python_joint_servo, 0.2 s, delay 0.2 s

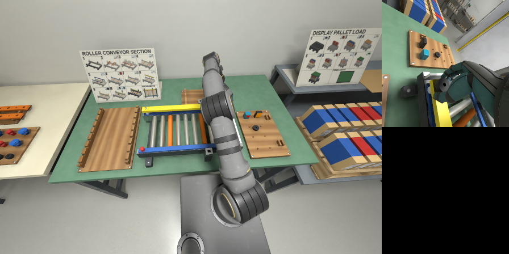R joints -19 53 -34 55 -1 101 128, 520 -58 938, 0 1 -100, -73 -68 -1, 36, tips 13 14 105, 20 63 105, 5 63 105. Torso joints 505. Base. Camera 12 154 1466, 57 -4 -82, -7 -100 0
arm.servo_j([-0.328, 0.929, -0.593, 0.964, -0.020, 1.770, 2.229])
arm.gripper.move(0.036)
arm.move_thumb(0.013, 0.014, 0.105)
arm.move_index(0.020, 0.063, 0.105)
arm.move_middle(0.005, 0.063, 0.105)
torso.move(0.505)
base.move(0.000, 0.000, 0.000)

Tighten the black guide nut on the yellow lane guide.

arm.servo_j([-0.525, 0.616, -0.585, 1.478, -0.335, 1.223, 1.803])
arm.gripper.move(0.035)
arm.move_thumb(0.013, 0.015, 0.105)
arm.move_index(0.020, 0.064, 0.105)
arm.move_middle(0.005, 0.064, 0.105)
